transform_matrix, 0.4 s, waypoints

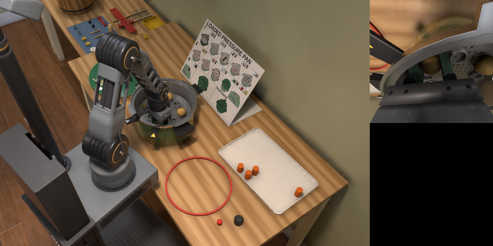R 352 69 109, 0 0 -100, 5 100 0, 38. Base. Camera -262 -660 1254, 46 44 -77, 69 -73 0
matrix: -0.999 0.054 0.003 0.352 0.054 0.999 -0.001 0.069 -0.003 -0.001 -1.000 0.109; gripper: 0.038
base: 0.000 0.000 0.000

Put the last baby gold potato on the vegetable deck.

matrix: -0.999 0.054 0.004 0.352 0.054 0.999 -0.001 0.069 -0.004 0.000 -1.000 0.108; gripper: 0.053
